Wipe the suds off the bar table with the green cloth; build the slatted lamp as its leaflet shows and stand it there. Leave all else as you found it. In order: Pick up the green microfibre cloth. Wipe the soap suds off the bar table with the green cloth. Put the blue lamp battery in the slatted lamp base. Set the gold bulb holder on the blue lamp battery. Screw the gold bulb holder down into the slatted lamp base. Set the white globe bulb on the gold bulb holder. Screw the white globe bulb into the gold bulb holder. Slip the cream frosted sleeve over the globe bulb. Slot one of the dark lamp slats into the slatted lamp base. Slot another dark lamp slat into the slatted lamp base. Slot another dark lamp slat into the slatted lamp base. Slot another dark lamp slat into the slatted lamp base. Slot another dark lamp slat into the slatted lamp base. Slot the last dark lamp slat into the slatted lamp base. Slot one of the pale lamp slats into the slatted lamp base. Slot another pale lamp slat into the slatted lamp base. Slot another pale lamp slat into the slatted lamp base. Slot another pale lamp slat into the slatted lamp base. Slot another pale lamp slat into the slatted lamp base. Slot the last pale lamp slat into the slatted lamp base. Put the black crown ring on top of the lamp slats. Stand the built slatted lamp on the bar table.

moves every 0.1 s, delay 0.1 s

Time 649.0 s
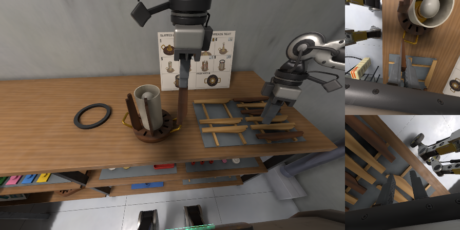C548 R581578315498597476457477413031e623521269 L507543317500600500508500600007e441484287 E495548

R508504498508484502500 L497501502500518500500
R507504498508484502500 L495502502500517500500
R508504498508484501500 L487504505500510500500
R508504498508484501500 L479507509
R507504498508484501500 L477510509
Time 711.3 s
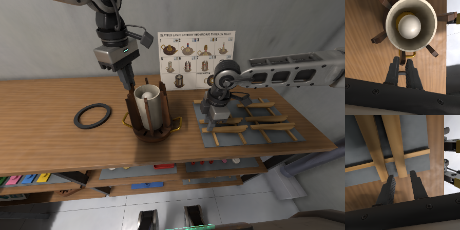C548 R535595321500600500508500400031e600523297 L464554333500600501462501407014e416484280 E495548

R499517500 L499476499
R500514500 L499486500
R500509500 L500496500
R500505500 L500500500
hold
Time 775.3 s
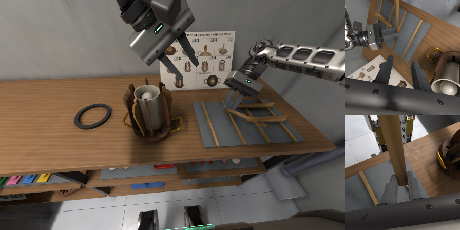C548 R549577325454573449411467532020e608527291 L510534318558579520425562474036e411489280 E495548

R492498501492517498500
R492499501492517499500
R492499502492517499500e504498495
R493499502492517499500 Le502498498
R493499502492516498500 L500500500
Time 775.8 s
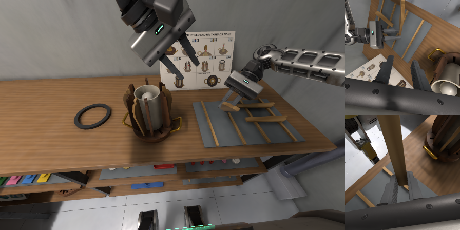C548 R545576326441567455426477564020e611526288 L510534318558579520425561474036e411488280 E495548

R493499502492516498500
R493499503492517498500
R493499503492517499500
R493498502492517499500
R493499502492516499500
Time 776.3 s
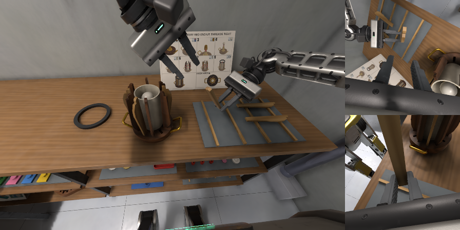C548 R541575327430563466450491586020e614526284 L510534318558579520425561475036e411488280 E495548

R495499503494513499500
R496500502495510499500
hold
hold
hold
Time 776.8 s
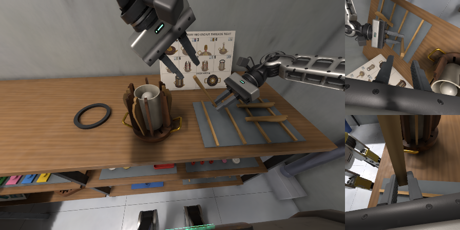C548 R539575328426562473466500594020e615526282 L510534318558579520425561475036e411488280 E495548

R500499500500500500500 L504504501500499500500
L508509503500498501500
L512515504
L514518504
L512516504
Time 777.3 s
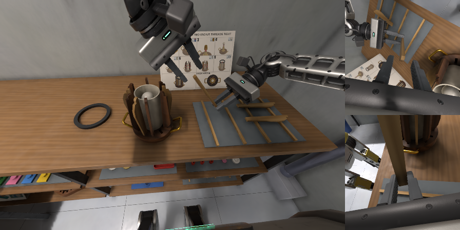C548 R539575328426562473466500594020e615526282 L513538319557579521425561473036e414488281 E495548

L508512503
R500500500 L504507501
hold
L500500500
hold
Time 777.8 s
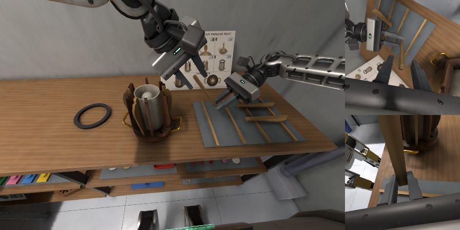C548 R539575328426562473466500594020e615526282 L517543320557579521425561473036e418489284 E495548

L500500500500500500464
hold
hold
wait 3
R500500500500500500514
R500500500500500500511
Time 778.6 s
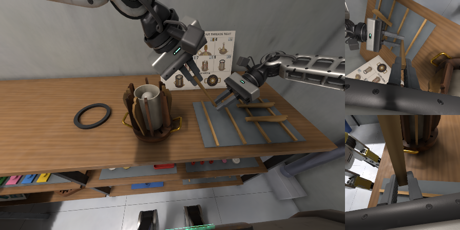C548 R539575328426562473466500594020e615526282 L517543320557579521425561473007e418489284 E495548

hold
hold
hold
hold
R506496502
R512491504 L500499500500500501500
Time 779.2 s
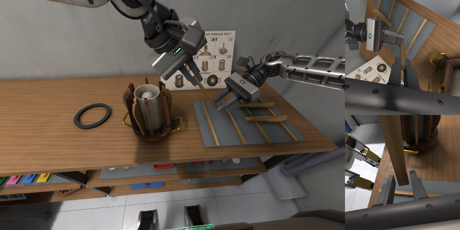C548 R539575328426562473466500594031e615526282 L517543320557579521425561473007e418489284 E495548

R516486505 L498498501498502507500
R517485505501499500500 L497497502497504513500
R515490503503493500500 L496497501496505516500
R512497501506487501500 L496496501496505517500
R509500499508484502500 L496495501496505517500
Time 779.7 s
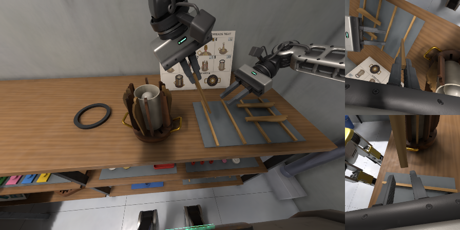C548 R548569331428562469457495590031e615525282 L515541321538591513412541476007e427486286 E495548

R510501499508484502500 L496495501496505517500
R510501499507484501500 L495496501496505517500
R510501499508483501500 L495495501496505517500
R509501499508483502500 L495495501496505516500
R509501499508484502500 L496495501496506515500
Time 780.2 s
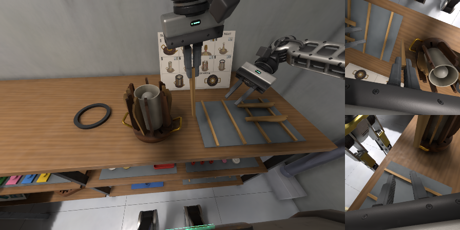C548 R553569330437565458432481571031e612525286 L512539321509600503402509483007e443484287 E495548

R509501500508484501500e493496508 L497497500498510510500
R509501500507484501500 L497500498499514504500
R509501499508484501500 L496501496500516500500
R510501499508484501500 L496501496500516499500
R510501499508484502500 L497501496500516500500
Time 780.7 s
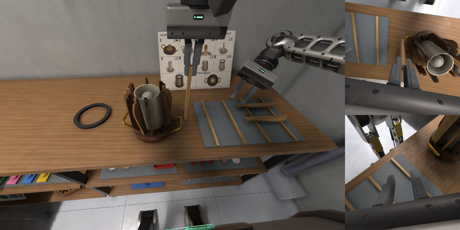C548 R558569330450571451415470544031e609524289 L510538320500600500400500508007e446485288 E495548

R510501500508483502500 L497502496500517500500
R511502500507483501500 L497502496500517500500
R510501501507484501500 L496501496500516500500
R510501501508484501500 L496501496500516500500
R510501501508484502500 L497501496500516500500
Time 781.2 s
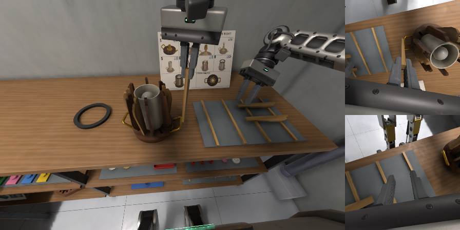C548 R564570330464577448408463511031e607523291 L509539318500600500408500539007e443487289 E495548

R510501501508484502500 L496501497500516500500
R510501501508484501500 L496501497500516500500
R510503501508484501500 L496501496500516500500e495500500
R510504501508484502500 L496501496500516500500
R509505501508484502500 L496501497500517500500
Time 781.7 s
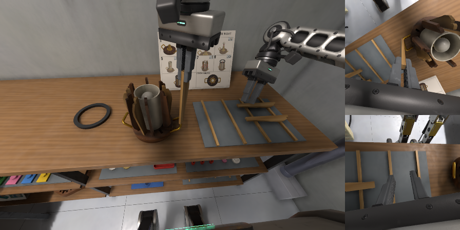C548 R570571331476584451411461477031e608523290 L506539316500600500424500565007e439488289 E495548

R509505501508484501500 L497501497500517500500
R509504501508483501500 L497501496500516500500
R509503501508484502500e504496496 L498502495500516500500
R508504501507484502500 L498501495500516500500
R508505502508484501500 L497501496500516500500
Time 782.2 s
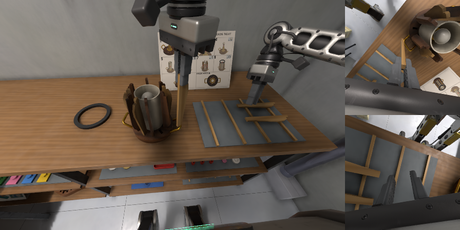C548 R574574331487589457423464448031e609523289 L505541314500600500445500584007e437490290 E495548

R508505502508484501500 L496502496500516500500
R509504502508484502500 L497502495500516500500
R508504502508484502500 L497501496500516500500
R508505502508484501500 L497501496500517501500
R508504503508484501500 L497501496500517501500
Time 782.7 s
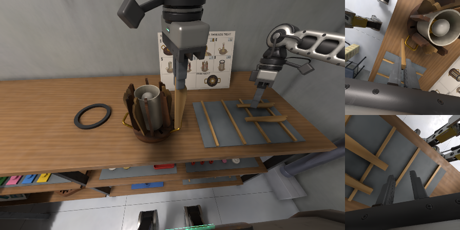C548 R578577332496595469444472422031e612523286 L503541312500600500473500596007e434492291 E495548

R508504503507484502500 L498501495500516500500
R508504502507484502500 L497501496500516500500
R508504502508484501500 L497501496500516500500
R508503502508484501500 L497501496500516500500
R508503502508484502500 L497502496500516500500
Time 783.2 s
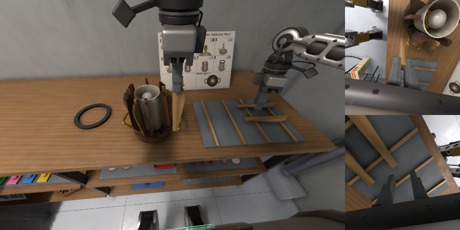C548 R583579334501598482471483406031e616524281 L502542310500600501504499600007e432494292 E495548

R508503502508483502500 L497502496499516500500
R507504502508484501500 L497502496500516500500
R507504502508484501500 L497502496500517500500
R507506502507485502500 L496502497500517500500
R504516502504491501500 L496501497500516500500
